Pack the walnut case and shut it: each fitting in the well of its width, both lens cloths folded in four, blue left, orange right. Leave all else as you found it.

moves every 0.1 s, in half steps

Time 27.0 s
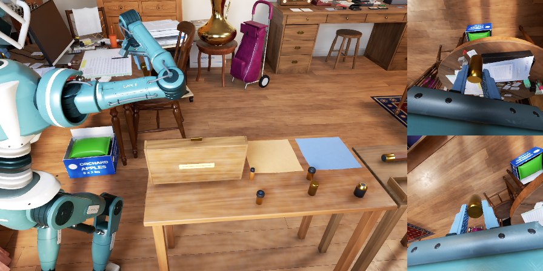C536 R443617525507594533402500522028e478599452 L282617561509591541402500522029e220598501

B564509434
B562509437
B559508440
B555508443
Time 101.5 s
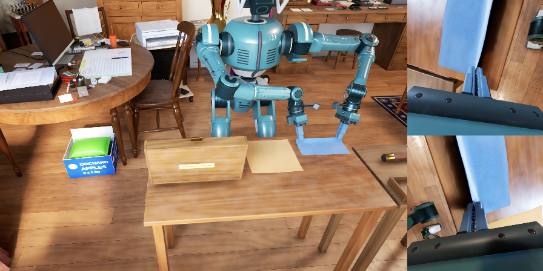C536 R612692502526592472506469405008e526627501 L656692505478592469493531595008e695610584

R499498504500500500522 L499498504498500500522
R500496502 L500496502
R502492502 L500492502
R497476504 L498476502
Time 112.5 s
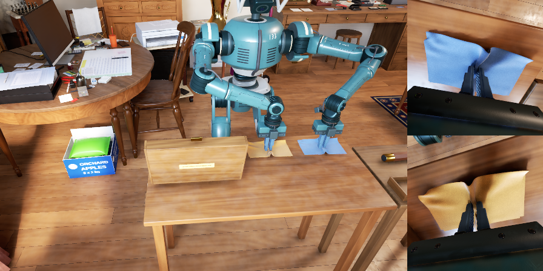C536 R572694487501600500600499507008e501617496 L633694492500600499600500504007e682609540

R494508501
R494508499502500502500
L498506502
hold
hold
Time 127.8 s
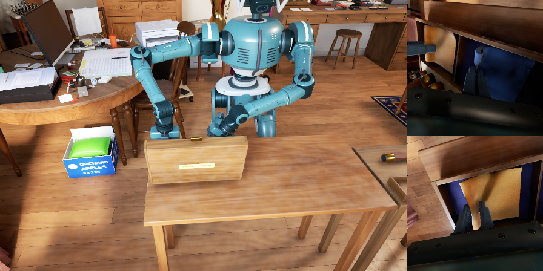C536 R464691473500600500600500508018e435611537 L505690476443582495582557507003e603629510

R500496500500500500510 L500498500500500500515
R498488500e501488496 L498494500500500500526
R496472497e497486504 L498492500
R499454496500500500503 L498490500
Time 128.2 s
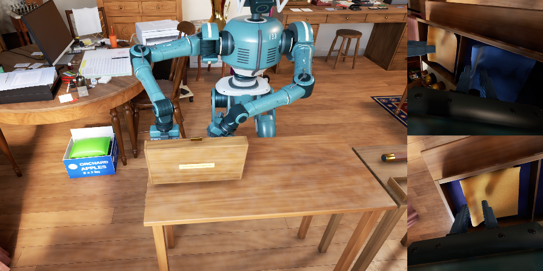C536 R464688472500600500600500509028e435609538 L504689476443582495582557507024e603628510

R506432489498500500500 L498474500
R516416474496500499504 L500454502
R532414458494500499500 L521440509501500492500
R544420448492500501504 L548438517502500484500
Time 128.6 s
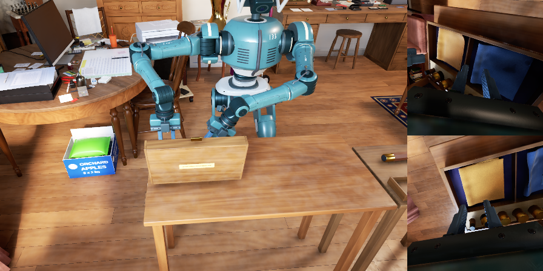C536 R467672467501600497600500509035e435606536 L506680477445583495583556507029e605623508

R551424443490500501500 L575448525503500478500
R551426443488500498504 L594464534502500474500
R551426443488500498500e532468458 L604476537502500472500
R551426443490500499504e536468457 L608478538504500470500
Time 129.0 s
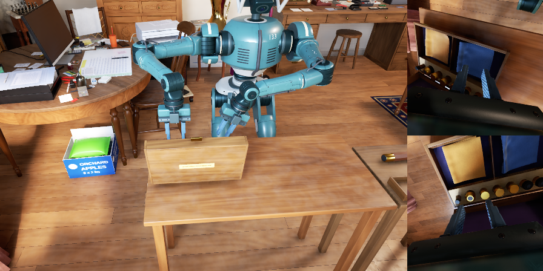C536 R478656455501599489600500509043e442601527 L524671483460591495591540508029e618611505

R549424438490500501500e543470454 L606476537504500470500e556446502
R548424436490500499504 L604476537504502470500e550448505
R547424438488500498500 L604476539504502470500e549450509
R547426440488500498504 L604476539504500470504
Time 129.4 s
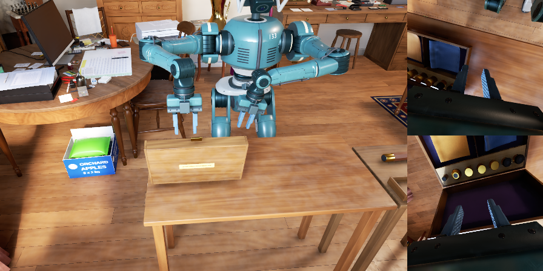C536 R488639442502598482600500509051e451595517 L546666491479598498597521508029e630600506

R542434445488500500500 L594478536504500472500
R537442453490500501500 L581478528503500476500
R527466464 L560484521503500482500
R518488472496500499500 L540490514502500488500
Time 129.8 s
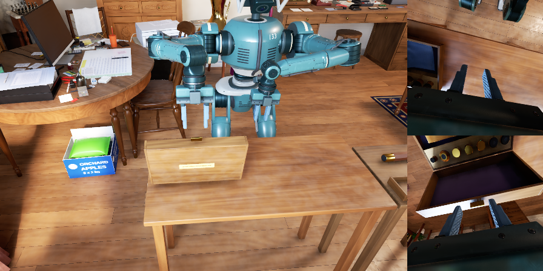C536 R495628433502597476600500509055e461590510 L562662496494600499599506509033e638594509

R509504481 L525494508501500492500
R502510488 L516496504501500494503
hold
R500504498 L502500500502500498496
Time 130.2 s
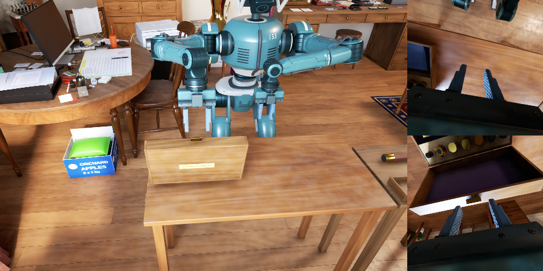C536 R497629429502597475600500509055e463590509 L566660498500600499600500509036e640592510

hold
L500500500500500500500
hold
hold
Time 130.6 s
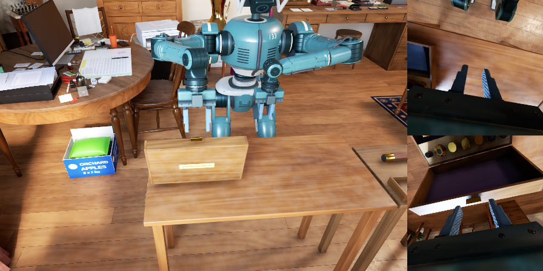C536 R497629429502597475600500509055e463590509 L567660498500600500600500509030e640592510

R497514495500500500496
R495528491500500500493
R495534491
R499528494
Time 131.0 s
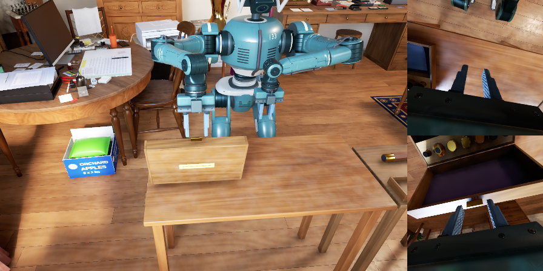C536 R496634428502597475600500509048e463592508 L567660498500600500600500509030e640592510

R499520496
R501514496
hold
R500502500500500500503
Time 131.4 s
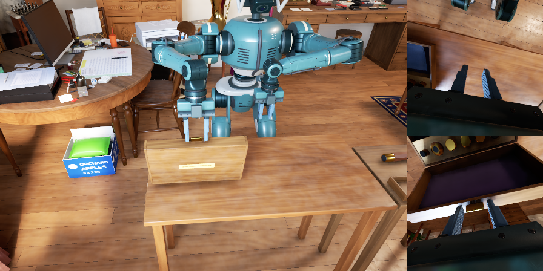C536 R496637427502597475600500509048e464594508 L567660498500600500600500509030e640592510

R500500500500500500485
hold
hold
hold
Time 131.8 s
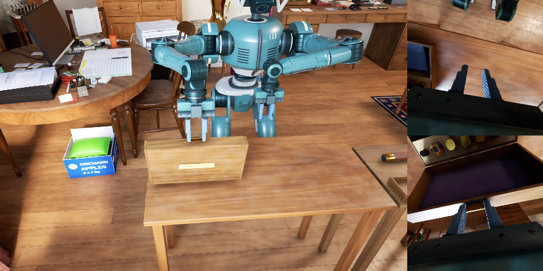C536 R496637427502597475600500508036e464594508 L567660498500600500600500509030e640592510

R500498502500500500495
R500496514
R497492532502500500500
R496490558504500501500
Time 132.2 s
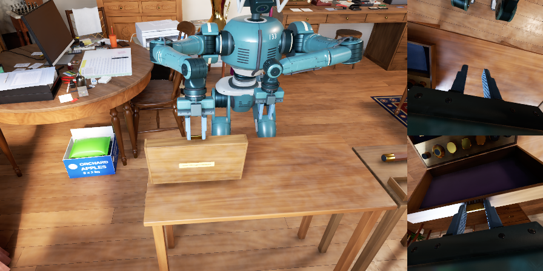C536 R496636430502597475600500508036e461594510 L567660498500600500600500509030e640592509

R493492578506498501500
R492498596508498501500
R491506606510500501500
R491518606512500500500
